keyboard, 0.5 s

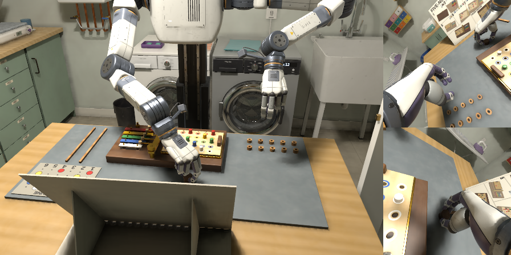R -24 606 805, 1 100 0, 78 0 -63, 20, tips 15 29 124, 25 64 125, 6 65 125, -10 40 59, -21 40 53. L 233 467 945, 0 100 0, 14 0 99, 24, tips 15 -28 124, 24 -67 126, 6 -66 126, -10 -40 66, -21 -39 60. Base. Camera 1490, -1 48 88, 100 2 0

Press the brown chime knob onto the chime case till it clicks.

R> r10 x14 ring 0 1 -2 little -1 1 -2
